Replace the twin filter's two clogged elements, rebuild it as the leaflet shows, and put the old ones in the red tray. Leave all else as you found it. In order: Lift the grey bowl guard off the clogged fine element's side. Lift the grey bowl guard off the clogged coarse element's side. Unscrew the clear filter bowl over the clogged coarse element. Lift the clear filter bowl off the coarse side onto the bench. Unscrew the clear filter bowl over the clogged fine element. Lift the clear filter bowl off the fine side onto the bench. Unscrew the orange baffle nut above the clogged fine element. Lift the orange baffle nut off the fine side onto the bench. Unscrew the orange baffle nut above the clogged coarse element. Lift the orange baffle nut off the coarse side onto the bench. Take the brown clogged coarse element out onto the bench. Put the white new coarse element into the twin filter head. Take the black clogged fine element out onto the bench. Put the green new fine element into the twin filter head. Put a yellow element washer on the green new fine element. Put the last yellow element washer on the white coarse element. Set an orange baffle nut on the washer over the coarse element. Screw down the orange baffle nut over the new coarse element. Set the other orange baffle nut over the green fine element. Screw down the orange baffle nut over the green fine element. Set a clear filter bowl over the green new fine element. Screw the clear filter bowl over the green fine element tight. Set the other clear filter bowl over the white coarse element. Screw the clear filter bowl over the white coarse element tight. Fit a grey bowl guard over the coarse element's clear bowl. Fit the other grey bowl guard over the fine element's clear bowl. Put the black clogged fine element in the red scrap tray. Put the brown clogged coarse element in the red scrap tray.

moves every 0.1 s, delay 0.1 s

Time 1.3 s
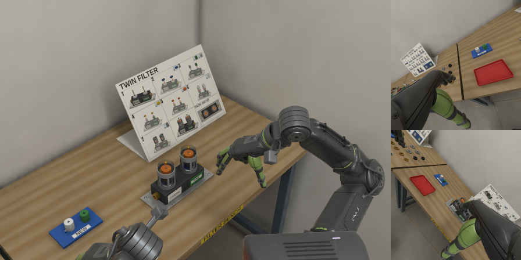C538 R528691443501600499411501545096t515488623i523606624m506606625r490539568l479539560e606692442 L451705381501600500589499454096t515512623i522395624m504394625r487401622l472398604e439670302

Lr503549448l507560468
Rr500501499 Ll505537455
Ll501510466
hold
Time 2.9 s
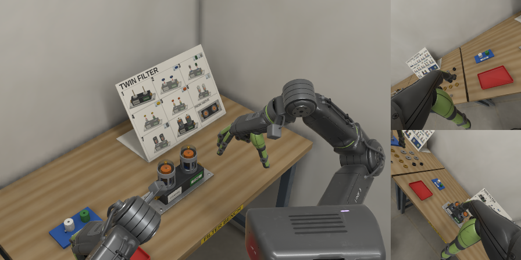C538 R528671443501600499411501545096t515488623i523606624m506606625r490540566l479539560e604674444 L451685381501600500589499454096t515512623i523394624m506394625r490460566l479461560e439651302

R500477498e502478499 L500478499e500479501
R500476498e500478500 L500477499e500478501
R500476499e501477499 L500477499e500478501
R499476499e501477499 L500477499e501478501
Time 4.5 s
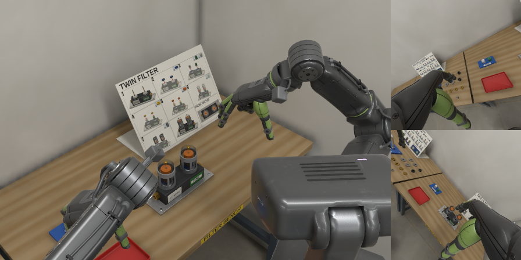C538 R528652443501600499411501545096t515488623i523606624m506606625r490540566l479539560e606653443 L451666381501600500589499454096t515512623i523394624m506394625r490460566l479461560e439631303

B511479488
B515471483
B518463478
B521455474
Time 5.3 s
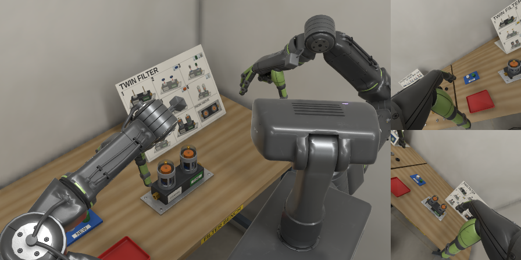C538 R547652482501600499418501557096t515488623i523606624m506606625r490540566l479539560e625652471 L462666432501600500582499442096t515512623i523394624m506394625r490460566l479461560e439631355

B527444468
B526446469
B524450471
B521456474
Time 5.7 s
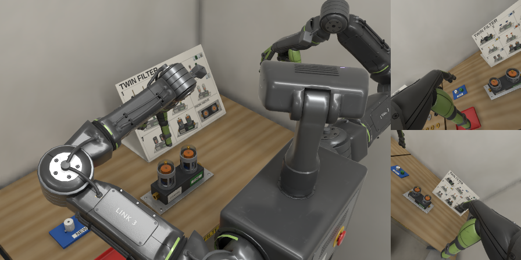C538 R565652510500600499424501565096t515488623i523606624m506606625r490540566l479539560e639653488 L476666468501600499575499434096t515512623i523394624m506394625r490460566l479461560e443631390

B518462478
B515470482
B511478487
B507487492
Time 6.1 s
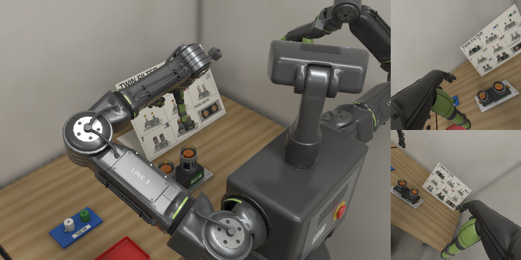C538 R574652522500600499428501569096t515488623i523606624m506606625r490540566l479539560e648653498 L483666485501600499572499431096t515512623i523394624m506394625r490460566l479461560e447631410

hold
hold
hold
hold
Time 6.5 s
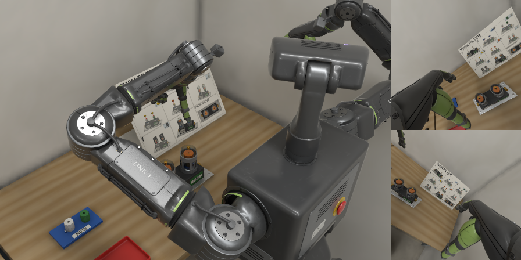C538 R574652521500600499428501569096t515488623i523606624m506606625r490540566l479539560e649653499 L482666484501600500572499430096t515512623i523394624m506394625r490460566l479461560e447631412

hold
hold
hold
hold
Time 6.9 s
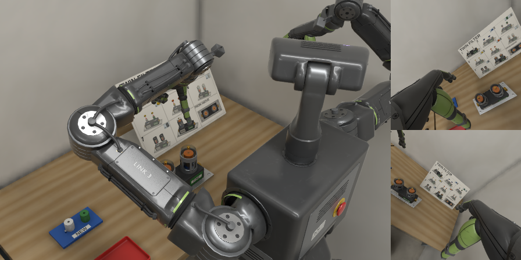C538 R575652522500600499428501569096t515488623i523606624m506606625r490540566l479539560e649653498 L483666485501600499572499430096t515512623i523394624m506394625r490460566l479461560e448631413

hold
hold
R488507496500499500500t500508501i500489501m500492500 L489507492500499500500t500492501i500511501m500508500
R475517495t500512501i500485501m500488500 L477516486t500488501i500515501m500512500
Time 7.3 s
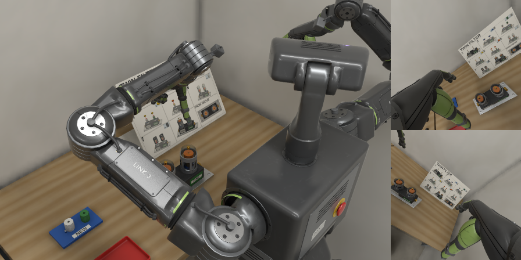C538 R573653521500600499428501569096t515490624i523602625m506604625r490540566l479539560e648653499 L481667484501600499572499431096t515510624i523398625m506396625r490460566l479461560e447632411

R464524493500498500500t500514501i501487500m500488500 L467523480500498500500t500486501i500513500m500512500
R459526491500498500500t500505500i501496500m500495500 L461525478501497500500t500488500i501511500m500512500
R458528491501497500500t500505500i500498500m500495500 L460526477t500487500i501512500m500512500
R458528491i500498500m500498500r500500499 L462526476500498500500t500487500i500510500m500512500e483518464
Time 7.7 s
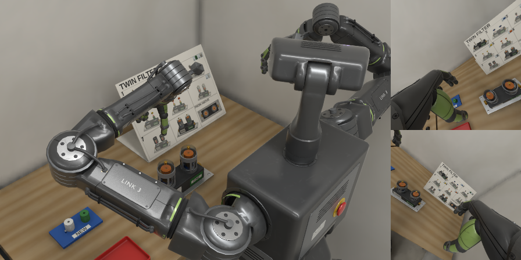C538 R556665519501600499425501567075t515502624i524590625m506593625r490540566l479539560e638658512 L466678476501600500574499433063t515493624i524416625m506413625r490460566l479461560e437640398

R459528491500498500500t500510501i499494500m500496500r500500498l500501498 L463526476500497500500t500495500i500505500m500505500
R460528491500497501500t500504500i500499500m500498500r500500499l500500499e460520523 L463526477500497500500t500497500i500502500m500505500
R460529492t500499500i500502500l500500501 L462526477500498500500i500502500m500502500
R460529491501498500500r500500501l500500501 L462526476500498501500t500489499i499506499m500506499r500500498l500500498
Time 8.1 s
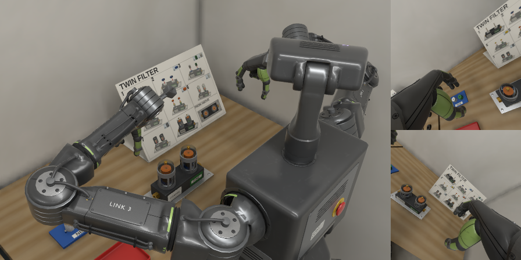C538 R539678516500600499423501564066t515508625i524588625m506590625r490540565l479539559e620668523 L449690466501600500577499436050t515486624i524422625m506421625r490460566l479461560e432648382

R459529491500497500500t500497500 L462526476500497501500t500496500i500502500m500502500r500500499l500500499
R459528491500497500500 L461526477500497500500t500501500i500498500r500500501l501500500
R459528492 L461526477500497500500r500500501
R459529492501498501500 L462527477l500500501e502511468
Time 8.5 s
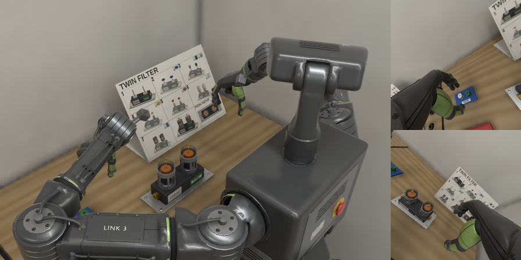C538 R521690513501600499421501561069t515505625i524589625m506589625r490540566l479539560e601678528 L433702457500600500579499439045t515483624i524423625m506423625r490460566l479461559e430656367

R460529492501497501500 L463526477500498500500
R460529491 L462525477501497500500
R460529492500498500500 L462526477501497500500
R462529493500498500500 L464527479500498501500
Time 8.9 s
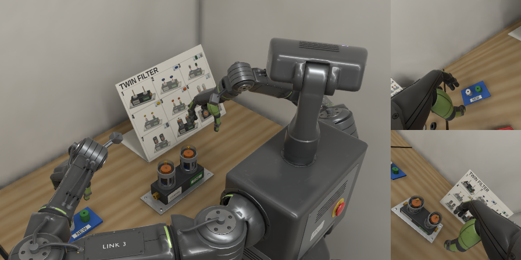C538 R503703509501600499419501559070t515505625i524589625m506589625r490540566l479539560e586687527 L416714447501600500581499442047t515484624i524422625m506423625r490460566l478461560e432661355

R471527495501498501500 L472525484500498501500
R481524497501498501500 L481522489
R491515499 L492513493
L499503498500499500500
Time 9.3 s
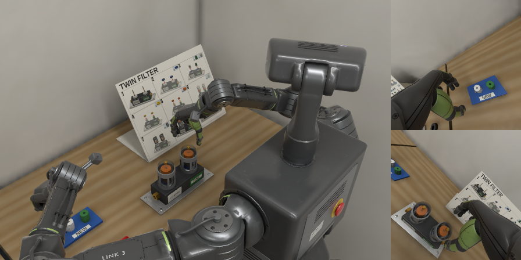C538 R493713507501600500417500556070t515505625i524589625m506589625r490540566l479539560e579692524 L406723442500600500582500443047t515484624i524422625m506423625r490460566l478461560e433665351

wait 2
L501499500
hold
R502499500 L502499500
R503498500 L502498500
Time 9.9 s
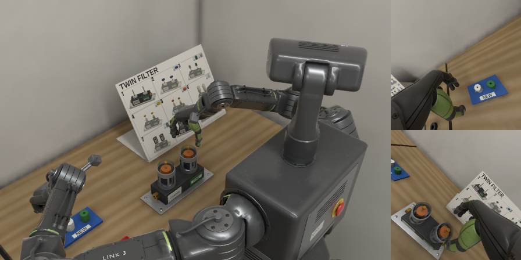C538 R493713508500600500417500556070t515505625i524589625m506589625r490540566l479539560e580692524 L406723442500600500583500444047t515484624i524422625m506423625r490460566l478461560e433665351

hold
hold
hold
R502516500e507504499
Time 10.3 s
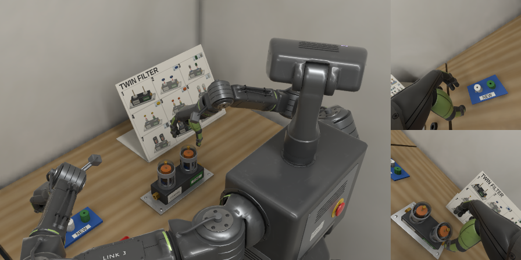C538 R494713508500600500417500556070t515505625i524589625m506589625r490540566l479539560e580692524 L406723442500600500583500444047t515484624i524422625m506423625r490460566l478461560e433665351

R503534500
R504541501
R504536501
R503521500
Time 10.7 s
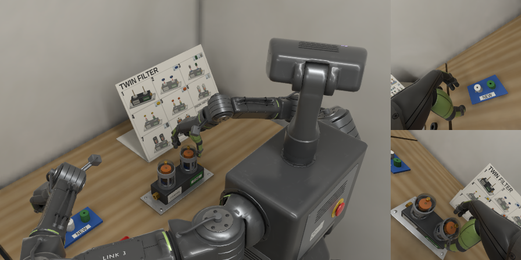C538 R495730508500600500417500556070t515505625i524589625m506589625r490540566l479539560e585698522 L406723442500600500583500444047t515484624i524422625m506423625r490460566l478461560e433665352

hold
R501500500
hold
Rt500505500i500494500m500494500
Rt500511500i500488500m500488500
